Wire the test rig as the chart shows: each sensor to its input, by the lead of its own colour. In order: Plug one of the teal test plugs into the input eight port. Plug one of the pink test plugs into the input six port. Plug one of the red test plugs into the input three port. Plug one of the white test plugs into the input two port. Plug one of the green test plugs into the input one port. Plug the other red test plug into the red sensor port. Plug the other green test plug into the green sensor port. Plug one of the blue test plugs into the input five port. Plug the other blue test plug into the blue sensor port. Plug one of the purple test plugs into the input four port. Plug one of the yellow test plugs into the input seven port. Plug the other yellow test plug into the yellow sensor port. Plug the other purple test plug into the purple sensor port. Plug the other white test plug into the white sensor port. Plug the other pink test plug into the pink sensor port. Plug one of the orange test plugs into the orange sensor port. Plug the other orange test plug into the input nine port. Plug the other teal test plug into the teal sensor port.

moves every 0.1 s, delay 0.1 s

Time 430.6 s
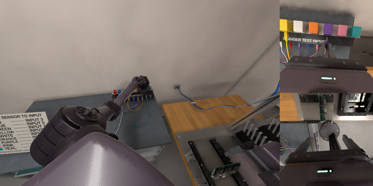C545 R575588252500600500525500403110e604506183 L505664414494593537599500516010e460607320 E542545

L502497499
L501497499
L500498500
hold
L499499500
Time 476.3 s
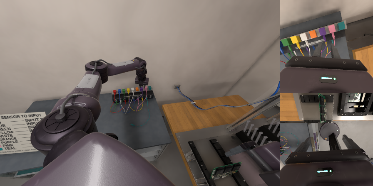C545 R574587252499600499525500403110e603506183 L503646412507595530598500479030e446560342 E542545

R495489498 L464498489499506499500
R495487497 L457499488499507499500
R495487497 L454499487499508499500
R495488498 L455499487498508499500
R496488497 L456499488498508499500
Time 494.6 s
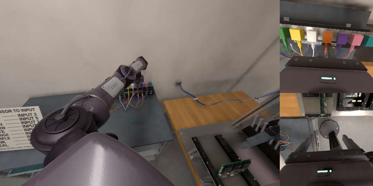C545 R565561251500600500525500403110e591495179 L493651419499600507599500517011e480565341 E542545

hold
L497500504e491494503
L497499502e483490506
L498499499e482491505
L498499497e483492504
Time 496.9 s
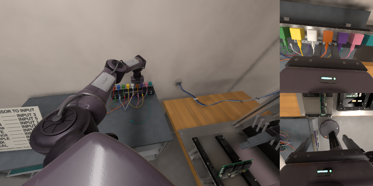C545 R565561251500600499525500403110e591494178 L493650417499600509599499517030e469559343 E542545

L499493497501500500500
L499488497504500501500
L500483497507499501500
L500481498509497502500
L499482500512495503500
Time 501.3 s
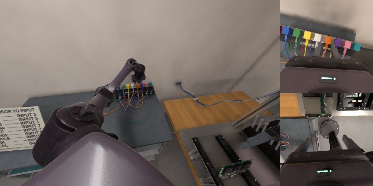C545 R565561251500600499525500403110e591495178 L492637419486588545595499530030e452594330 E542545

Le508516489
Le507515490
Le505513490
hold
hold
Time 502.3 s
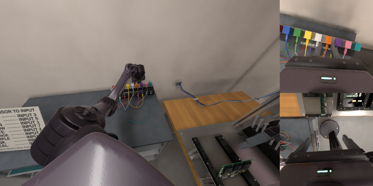C545 R565561251500600499525500403110e591495178 L491637418486588545595499532030e455602324 E542545

L485498482500490498500
L480499477499487498500
L477500473499485497500
L475500472499484496500
L474500472499484496500
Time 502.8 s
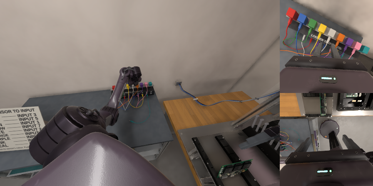C545 R565561251500600499525500403110e591495178 L480637406481590539583494555030e458613312 E542545

L474499472500484497500
L474499473500484497500
L473500474500483497500
L474501475500483497500
L474501476501484497500e502509483
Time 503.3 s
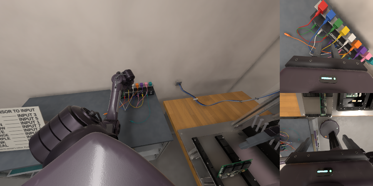C545 R565561251500600499525500403110e591495178 L467638393476591533564489576030e460620302 E542545

L474502477501484498500
L475504477500483499500
L475506478500483500500
L475507479501484501500
L475509480501484501500
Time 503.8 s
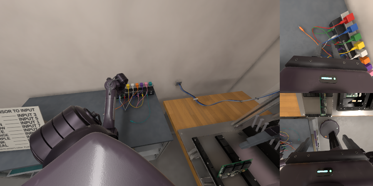C545 R565561251500600499525500403110e591495178 L453640381469592526538487592030e459624292 E542545

L475511481500483501500
L474512482500483501500e489501490
L475513483499483502500
L477514484499484502500
L478513484499484502500
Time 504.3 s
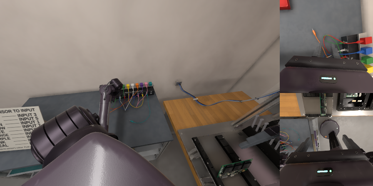C545 R565561251500600499525500403110e591495179 L439647372460591514507487599030e452625284 E542545

L478514484499483502500
L478514484499483502500
L478513484498484502500
L479515484497484500500
L483517486497485498500
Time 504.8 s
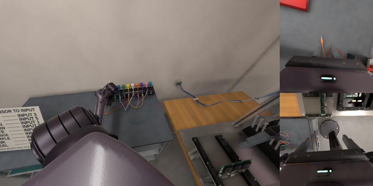C545 R565561251500600499525500403110e591495179 L427655363455590498476490597030e445625280 E542545

L491517491497489496500
L499515495496493494500
L502511497497496494500
L502506499499498496500
L501502499
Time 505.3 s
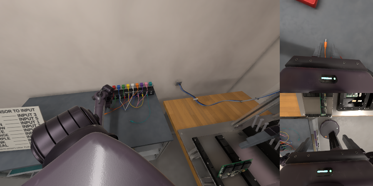C545 R565561251500600499525500403110e591495179 L424664360465593486460499592030e447625281 E542545

L500500499500499500500
hold
L500498499
hold
L500501499
L500503498
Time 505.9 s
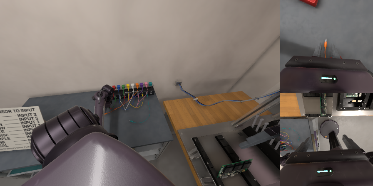C545 R565561251500600499525500403110e591495179 L424664360465593485459499591030e447625282 E542545

L500507498e501500501
L501511498
L502514499
L501516499
L500516499
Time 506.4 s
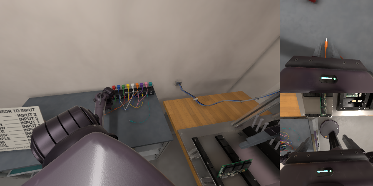C545 R565561251500600499525500403110e591495179 L425670360465593485459499591030e446625282 E542545

L500514498
L501509499500500499500
L501505499
L500502499500500500500
hold
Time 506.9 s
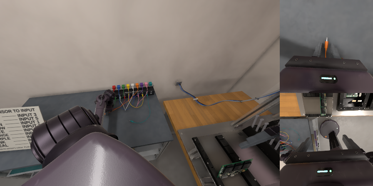C545 R565561251500600499525500403110e591495179 L425676360466593485459500591030e444624281 E542545

hold
L500498499500500500470
hold
L500499499
hold
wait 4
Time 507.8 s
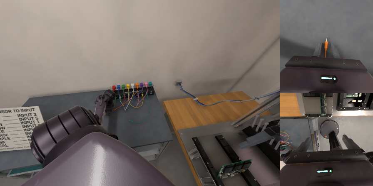C545 R565561251500600499525500403110e591495179 L425676360466593485459500591030e444624281 E542545

hold
hold
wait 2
L500496499501500501500
L500493500502500503500
L499487500504500506500
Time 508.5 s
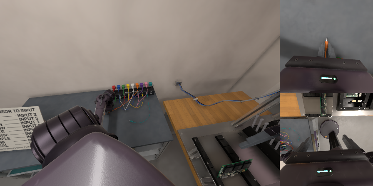C545 R565561251500600499525500403110e591495179 L425675360465592486459499591011e443624281 E542545

L499481500505501509500
L504477501505504510500
L509475503505508510500e480494495
L513477503503511508500e480493496
L517480502502514506500e486495498
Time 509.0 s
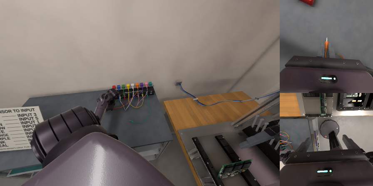C545 R565561251500600499525500403110e591495179 L426665362450587496466485593011e436622278 E542545

L519482502502515506500
L518481502502514506500
L518481502502514505500
L518481503502514505500
L519481503503514505500
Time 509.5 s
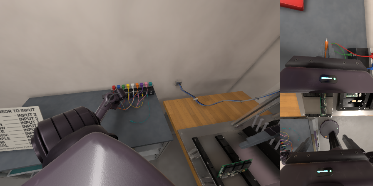C545 R565561251500600499525500403110e591495179 L436655363442580514495479598011e429619278 E542545

L520481503503514504500
L522483503503514504500
L523483504503515504500
L526483505503515503500
L531484506503515502500e502498513
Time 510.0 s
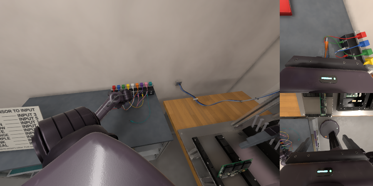C545 R565561251500600499525500403110e591495179 L448645366442574534524475594011e424616281 E542545

L537485508502515502500e508500517
L542488508501515500500e512501519
L546493508500513499500e519504519
L548497507498511498500
L549500507496509497500
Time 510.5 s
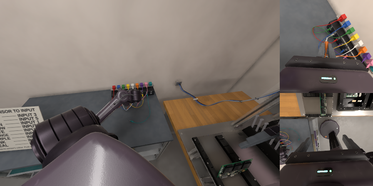C545 R565561251500600499525500403110e591495179 L472639371453572552550473582011e432617292 E542545

L550503507495508496500
L549504507494508496500
L548503507494507496500
L549504507495508496500
L548506509495509497500
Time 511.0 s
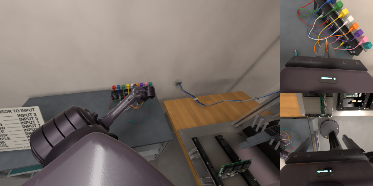C545 R565561251500600499525500403110e591495179 L496641375464579550559478577011e447619300 E542545

L546511512494511498500
L542515514495514499500
L534517515496516500500
L525518516497517501500
L517518516498517502500
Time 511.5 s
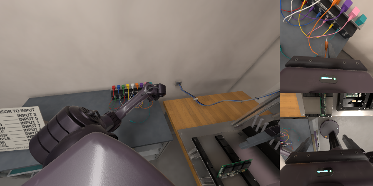C545 R565561251500600500525500403110e591495178 L520648383477584548575484564011e461615310 E542545

L511518515499516502500
L509519514500516502500e495482522
L508520514500517502500
L507520516500516502500
L507520518499516502500
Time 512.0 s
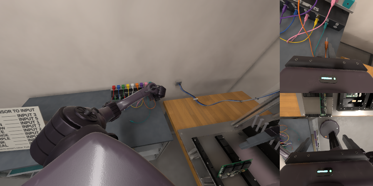C545 R565561251500600500525500403110e591495178 L528659392489584552592489538011e459607321 E542545

L504519522496514503500
L501517526492511503500
L499512525490507503500
L497507520490503502500
L497503512492500501500
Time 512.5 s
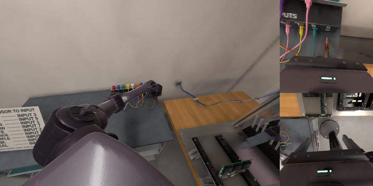C545 R565561251500600500525500403110e591495178 L530669405495589545599497517011e467598328 E542545

L497500506495500501500
hold
L499499499
hold
hold
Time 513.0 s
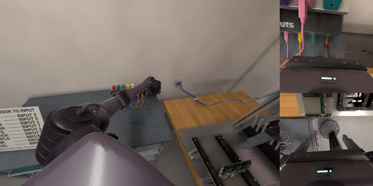C545 R565561251500600500525500403110e591495178 L529670409494593537599500516011e473594330 E542545

hold
L499499500
L499499501
L499499501
L499499501
L499499502
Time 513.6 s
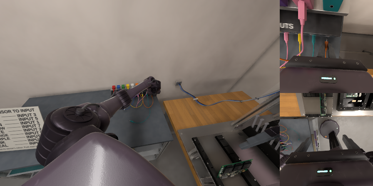C545 R565561251500600499525500403110e591495178 L529670410494593537599500516011e474594330 E542545

L499499502
L499498502
hold
L499499502
hold
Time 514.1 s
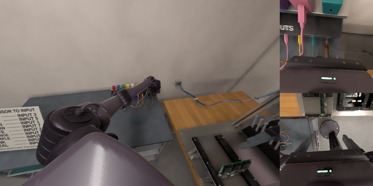C545 R565561251500600500525500403110e591495178 L528670411494593537599500516011e475593331 E542545

hold
L499500502
L498500504
L498500505
L498500506
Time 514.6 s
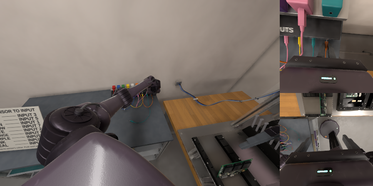C545 R565561251500600500525500403110e591495179 L528670413494593537599500516011e477592331 E542545

L498499507
L498499508
L498499509
L498499508
hold
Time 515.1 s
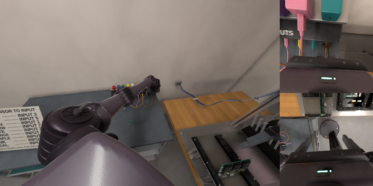C545 R565561251500600500525500403110e591495179 L528670415494593536599501516011e480590332 E542545

hold
hold
hold
L498499504
L499499502
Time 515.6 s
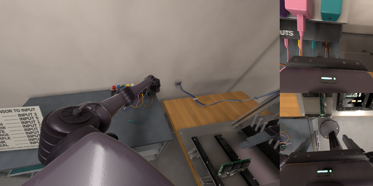C545 R565561251499600500525500403110e591495179 L528670415494593536599501516011e480590332 E542545

L499499499
L499499497
L499499496
L499499495
hold
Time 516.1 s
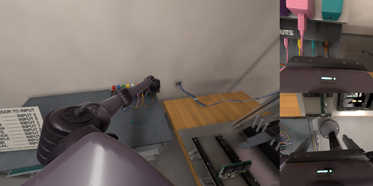C545 R565561251500600499525500403110e591495178 L528670413494593537599500516011e477592330 E542545

hold
L500499495499500500519
hold
hold
hold
hold
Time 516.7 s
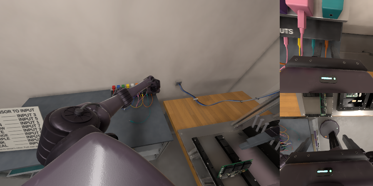C545 R565561250500600500525500403110e591495178 L528670413494593537599500516030e476592330 E542545

hold
hold
hold
L499498498
hold
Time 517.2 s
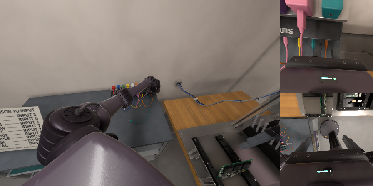C545 R565561251500600499525500403110e591495178 L528670413494593537599500516030e476592330 E542545

hold
L499494498501500500500
L500489498503500501500
L499479499505500501500
L498470497506499501500e487499503
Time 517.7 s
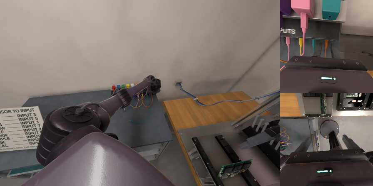C545 R565561251500600499525500403110e591495178 L528666413493591541599500516030e473593330 E542545

L497463491506498501500
L496462483506496501500
L493474470502491499500
L490488459498487498500
L488495455496486497500
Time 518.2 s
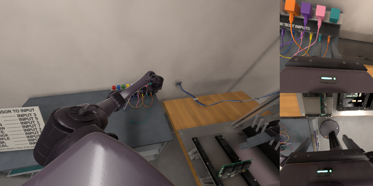C545 R565561251500600499525500403110e591495178 L526651403489588546597498526030e466597329 E542545

L487496455496485496500e515540458
L484499455496484497500e516542448
L480502454496484498500e510535447
L477503455497484498500e502526453
L474505458499484498500e497520457
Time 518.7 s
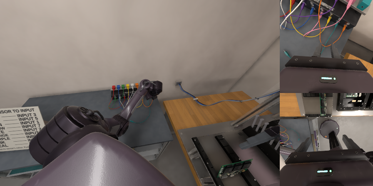C545 R565561251499600499525500403110e591495178 L517650380484592537585494552030e471617305 E542545

L472507461500484498500
L471509462500484498500
L469511464500484499500
L467512466501484500500e470506471
L466512468501484500500
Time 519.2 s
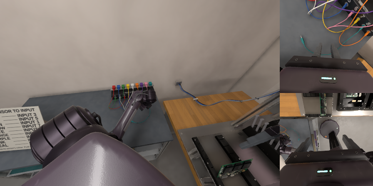C545 R565561251499600499525500403110e591495179 L500655358476592531563490577030e460627280 E542545

L465513468501485500500
L466514468500485500500e466498475
L469514471499486501500e471496478
L479515481496489502500
L491516491493493503500
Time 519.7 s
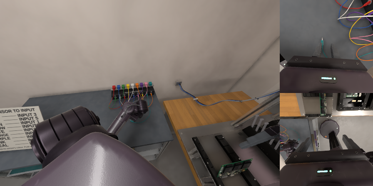C545 R565561251500600500525500403110e591495179 L485661343469592524543491590030e447626268 E542545

L498513497494496502500
L500508498496498501500
L500503498
hold
hold
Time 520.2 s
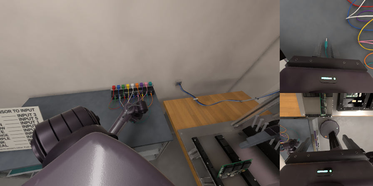C545 R565561251499600499525500403110e591495179 L483667342465593515538499593030e449626267 E542545

hold
L500500500
hold
L499500500
L499501499
